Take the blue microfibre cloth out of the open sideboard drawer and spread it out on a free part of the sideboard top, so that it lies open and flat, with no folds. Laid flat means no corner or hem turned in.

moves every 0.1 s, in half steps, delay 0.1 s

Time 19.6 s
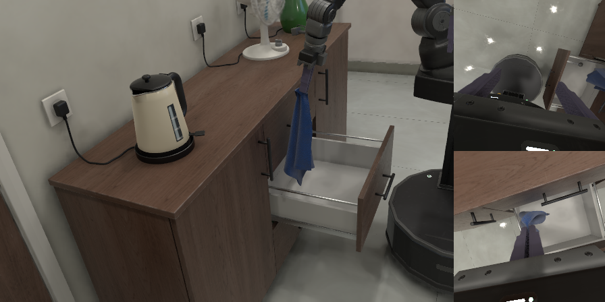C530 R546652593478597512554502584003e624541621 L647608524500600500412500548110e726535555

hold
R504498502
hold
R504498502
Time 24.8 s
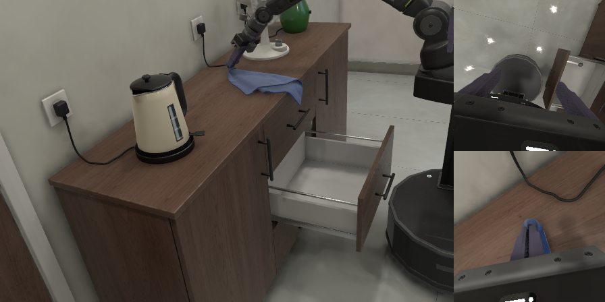C530 R484653681443579525564522573003e598568641 L647608524500600500412500548110e726535555

R500498500500500500523
hold
R503498499
hold
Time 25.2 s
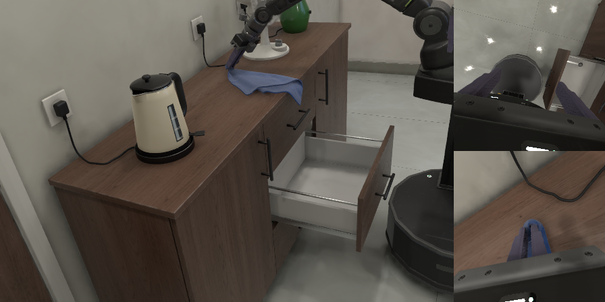C530 R484653681444579525564522574018e598568641 L647608524500600500412500548110e726535555

hold
hold
R504490500
R510474496
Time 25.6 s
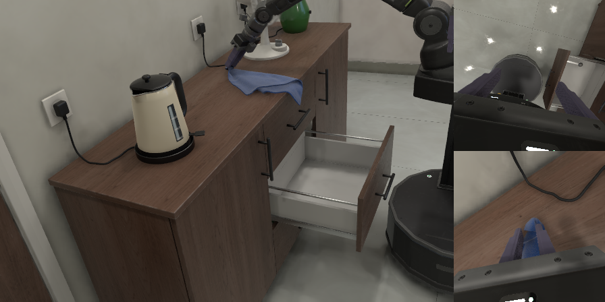C530 R484653681444579525564522574026e598568641 L647608524500600500412500548110e726535555

R518460494
R523450492
R525446487
R527448477499498497500
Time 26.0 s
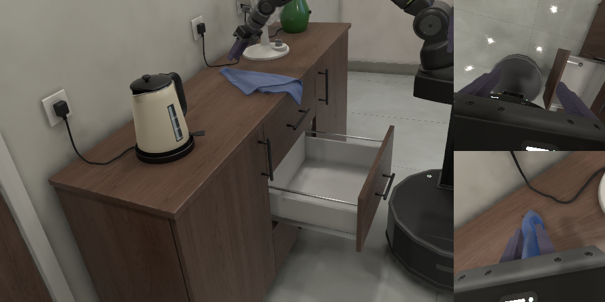C530 R488642679443578525564522573026e603560638 L647608524500600500412500548110e726535555

R534454464499498493500
R543458448498498488500
R550460432498496484500
R554460423499496482500
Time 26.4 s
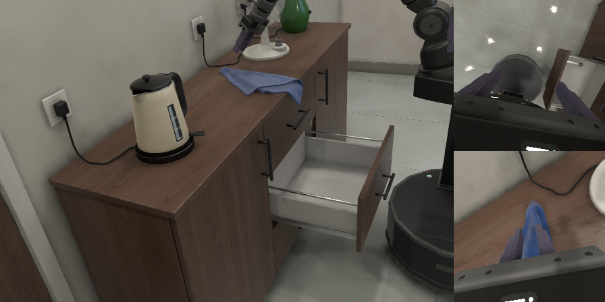C530 R497633668449583523564518575026e611551633 L647608524500600500412500548110e726536555

R555462419497496481500
R558462418497496481500
R558462418497496481500
R556460417497496481500
